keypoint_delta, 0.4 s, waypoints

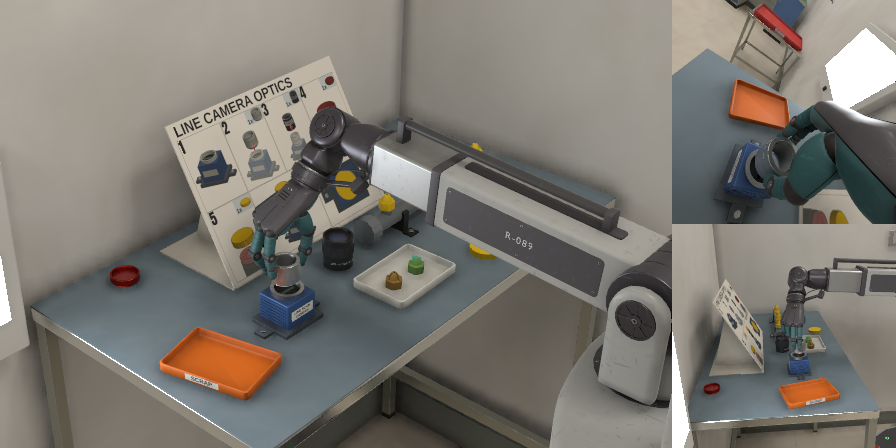R -77 970 1516, 0 100 0, -82 0 -57, 43, tips 15 16 122, 24 74 123, 6 74 123, -8 28 65, -17 31 57. Camera 1079, 0 51 86, 100 -1 0

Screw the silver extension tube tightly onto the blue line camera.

R503508500489499493514500509t501519496i499491499m500491498r500500499l500500501
